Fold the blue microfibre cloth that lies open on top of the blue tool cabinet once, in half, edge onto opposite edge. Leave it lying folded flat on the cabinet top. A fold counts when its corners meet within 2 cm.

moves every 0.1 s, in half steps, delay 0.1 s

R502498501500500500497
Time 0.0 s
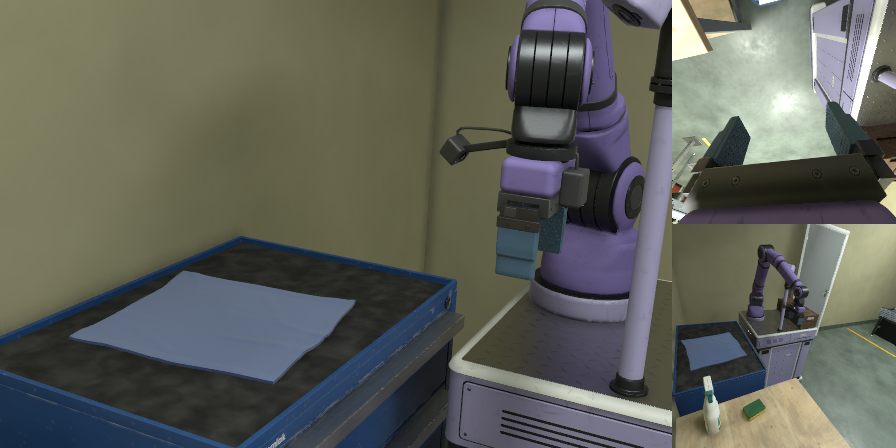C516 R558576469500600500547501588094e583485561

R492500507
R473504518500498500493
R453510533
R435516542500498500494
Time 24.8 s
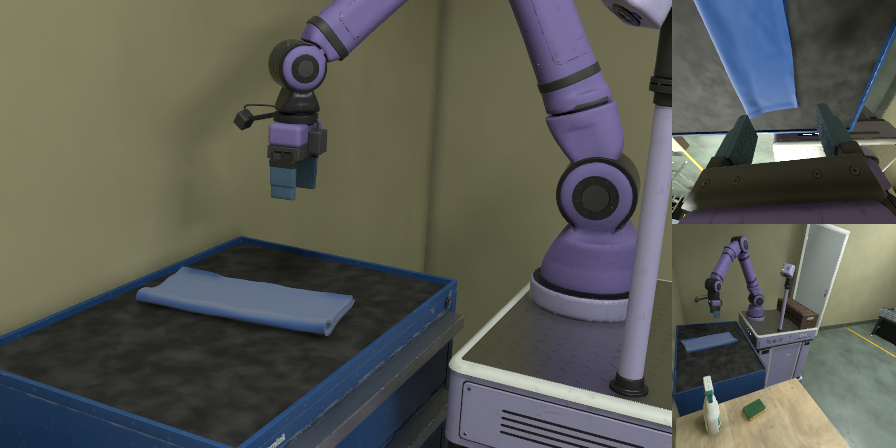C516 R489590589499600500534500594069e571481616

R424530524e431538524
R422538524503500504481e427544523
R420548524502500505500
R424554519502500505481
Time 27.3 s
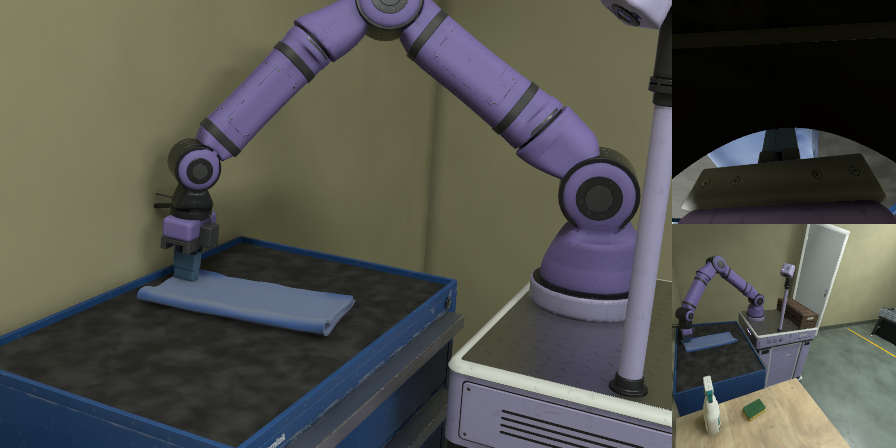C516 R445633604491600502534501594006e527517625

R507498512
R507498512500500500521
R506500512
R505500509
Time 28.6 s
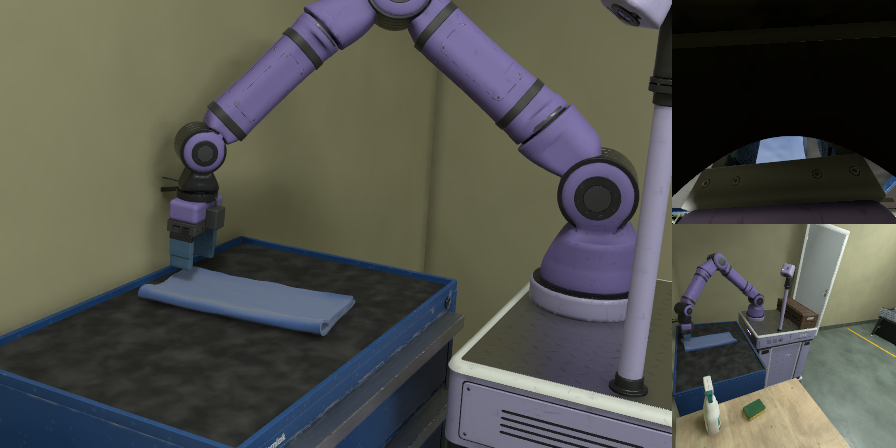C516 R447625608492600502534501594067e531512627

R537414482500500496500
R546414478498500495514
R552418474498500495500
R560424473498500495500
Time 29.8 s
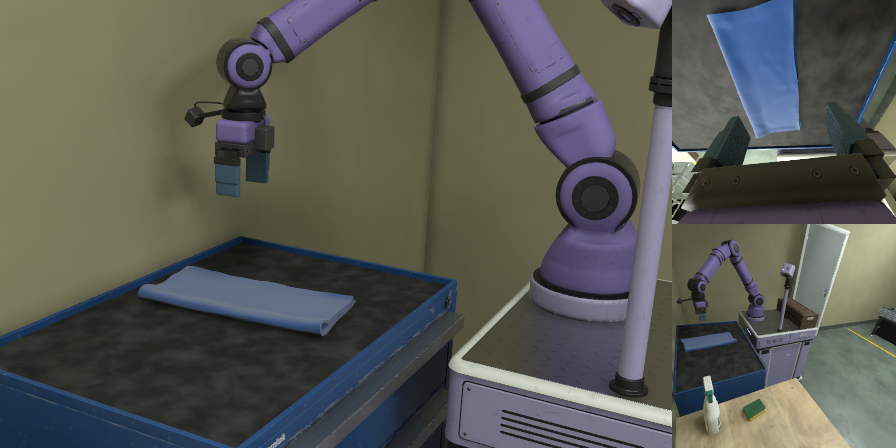C516 R470591597500600501534499594094e557490622

hold
hold
hold
hold
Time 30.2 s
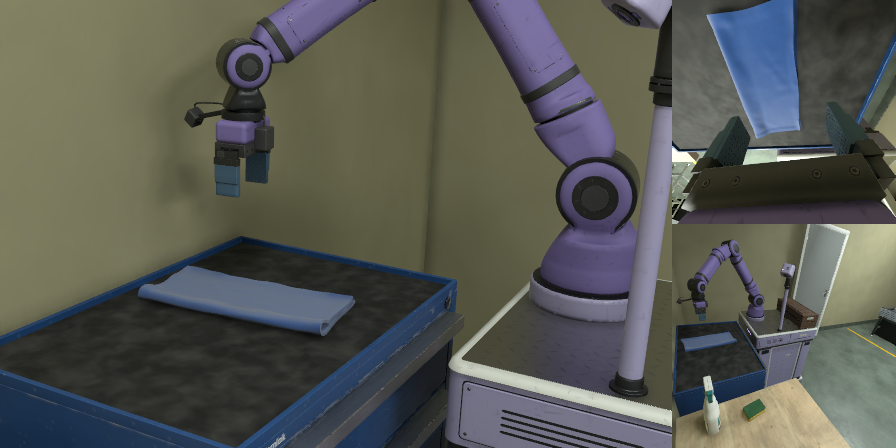C516 R470591597500600501534499594094e556490622

R503498499
hold
hold
hold
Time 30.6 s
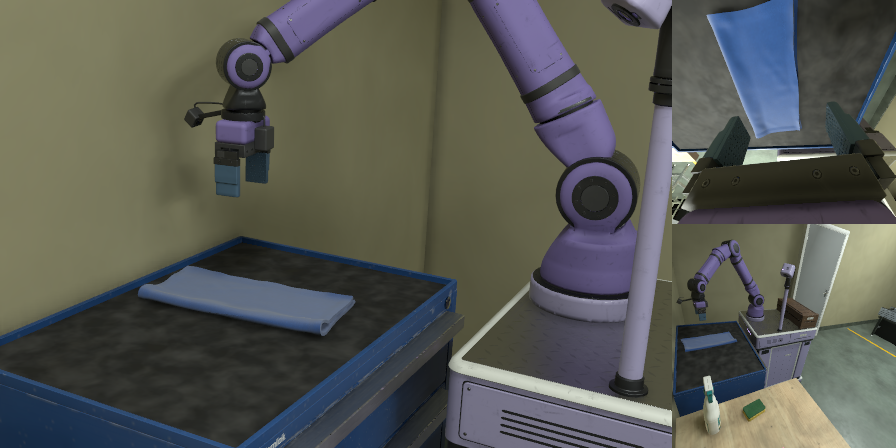C516 R470591597500600501534499594094e556490622

done
